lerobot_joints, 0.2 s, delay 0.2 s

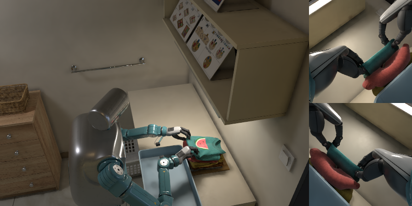R joints 54 27 -77 114 -36 -63 82, 556 -6 142, 75 23 -62, 59 18 79, 6, tips 16 39 123, 21 59 125, 4 60 124. L joints 14 20 -21 122 -5 -30 25, 556 125 144, 75 -25 -61, -58 19 -79, 3, tips 17 -41 123, 21 -59 125, 4 -58 124. Torso joints 265. Base. Camera 128 -1086 1378, 15 79 -60, 98 -21 -3
{"right_j1.pos": 53.8, "right_j2.pos": 27.4, "right_j3.pos": -76.8, "right_j4.pos": 114.0, "right_j5.pos": -35.7, "right_j6.pos": -62.7, "right_j7.pos": 82.4, "right_grip.pos": 6, "right_thumb_x.pos": 15.7, "right_thumb_y.pos": 39.1, "right_thumb_z.pos": 122.9, "right_index_x.pos": 21.3, "right_index_y.pos": 59.4, "right_index_z.pos": 124.5, "right_middle_x.pos": 4.3, "right_middle_y.pos": 60.4, "right_middle_z.pos": 124.5, "left_j1.pos": 13.7, "left_j2.pos": 20.4, "left_j3.pos": -21.4, "left_j4.pos": 122.0, "left_j5.pos": -5.2, "left_j6.pos": -30.5, "left_j7.pos": 25.2, "left_grip.pos": 3, "left_thumb_x.pos": 16.5, "left_thumb_y.pos": -40.8, "left_thumb_z.pos": 122.6, "left_index_x.pos": 20.9, "left_index_y.pos": -58.6, "left_index_z.pos": 124.6, "left_middle_x.pos": 4.2, "left_middle_y.pos": -58.5, "left_middle_z.pos": 124.1, "t1.pos": 264.9, "forward.pos": 0.0, "left.pos": 0.0, "turn_left.pos": 0.0}

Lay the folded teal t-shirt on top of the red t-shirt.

{"right_j1.pos": 52.9, "right_j2.pos": 27.5, "right_j3.pos": -77.0, "right_j4.pos": 115.3, "right_j5.pos": -36.5, "right_j6.pos": -63.7, "right_j7.pos": 82.0, "right_grip.pos": 0, "right_thumb_x.pos": 17.1, "right_thumb_y.pos": 52.5, "right_thumb_z.pos": 117.4, "right_index_x.pos": 20.7, "right_index_y.pos": 49.2, "right_index_z.pos": 120.7, "right_middle_x.pos": 4.8, "right_middle_y.pos": 55.1, "right_middle_z.pos": 122.5, "left_j1.pos": 12.3, "left_j2.pos": 20.5, "left_j3.pos": -21.1, "left_j4.pos": 122.9, "left_j5.pos": -5.6, "left_j6.pos": -30.2, "left_j7.pos": 25.2, "left_grip.pos": 0, "left_thumb_x.pos": 17.5, "left_thumb_y.pos": -53.6, "left_thumb_z.pos": 117.3, "left_index_x.pos": 20.3, "left_index_y.pos": -48.0, "left_index_z.pos": 120.6, "left_middle_x.pos": 4.6, "left_middle_y.pos": -54.4, "left_middle_z.pos": 122.2, "t1.pos": 264.9, "forward.pos": 0.0, "left.pos": 0.0, "turn_left.pos": 0.0}
